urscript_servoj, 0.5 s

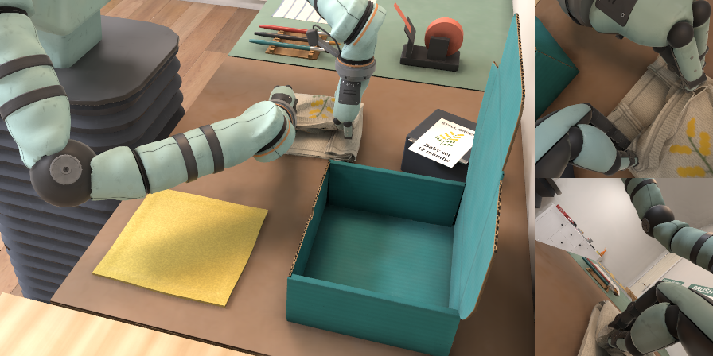R joints 35 33 -39 92 123 -61 -56, 428 -11 40, 0 56 -83, -3 83 56, 0, tips 11 30 105, 19 41 105, 2 39 106. L joints 77 11 -61 53 96 -102 -2, 538 4 42, 0 58 -82, -7 81 58, 1, tips 11 -34 105, 14 -47 106, 4 -49 104. Torso joints 246. Base. Camera 657 -894 642, -22 74 -63, 96 28 0
servoj([0.6042, 0.5831, -0.6775, 1.6104, 2.1411, -1.0569, -0.9701]) # right
rq_move(255) # right
set_thumb([0.011, 0.030, 0.105]) # right
set_index([0.019, 0.041, 0.105]) # right
set_middle([0.002, 0.039, 0.106]) # right
servoj([1.3432, 0.1891, -1.0586, 0.9222, 1.6704, -1.7763, -0.0278]) # left
rq_move(251) # left
set_thumb([0.011, -0.034, 0.105]) # left
set_index([0.014, -0.047, 0.106]) # left
set_middle([0.004, -0.049, 0.104]) # left
set_torso([0.246])
set_base([0.000, 0.000, 0.0000])

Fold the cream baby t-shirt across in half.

servoj([0.5425, 0.5684, -0.6027, 1.5688, 2.2777, -1.1245, -1.0928]) # right
set_thumb([0.015, 0.051, 0.097]) # right
set_index([0.016, 0.027, 0.099]) # right
set_middle([0.004, 0.032, 0.102]) # right
servoj([1.4492, -0.0082, -1.1070, 0.6064, 1.6477, -1.8329, -0.0680]) # left
rq_move(255) # left
set_thumb([0.015, -0.053, 0.097]) # left
set_index([0.016, -0.032, 0.100]) # left
set_middle([0.003, -0.046, 0.103]) # left
